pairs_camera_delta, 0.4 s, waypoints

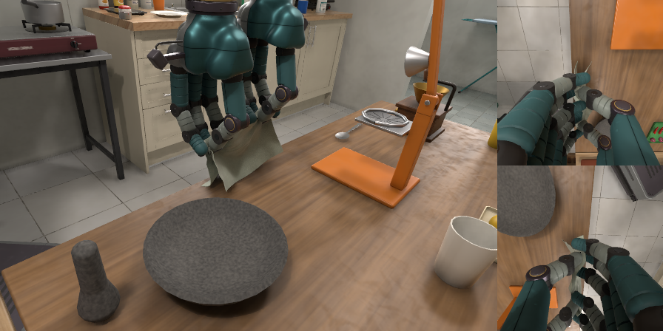R -71 -55 635, -5 84 54, -74 -39 54, 0, tips 0 -9 229, 37 -6 228, 0 17 238, -37 -6 229. L 29 -123 707, -6 86 51, 71 40 -58, 0, tips 0 10 229, 37 10 228, 0 -16 237, -37 4 229. Camera 399, 7 -85 -52

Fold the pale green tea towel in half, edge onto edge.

R: position x=-41 y=-30 z=+30 rotation rx=-0.7 ry=+1.7 rz=+2.2 grip=+1 thumb thumb_x=+0 thumb_y=+20 thumb_z=-11 index index_x=+0 index_y=+1 index_z=+0 middle middle_x=+0 middle_y=-27 middle_z=-11 ring ring_x=+0 ring_y=-2 ring_z=-2 | L: position x=-38 y=-31 z=+30 rotation rx=+0.3 ry=-0.3 rz=+0.3 thumb thumb_x=+0 thumb_y=-20 thumb_z=-11 index index_x=+0 index_y=+1 index_z=+0 middle middle_x=+0 middle_y=+23 middle_z=-9 ring ring_x=+0 ring_y=+1 ring_z=+0
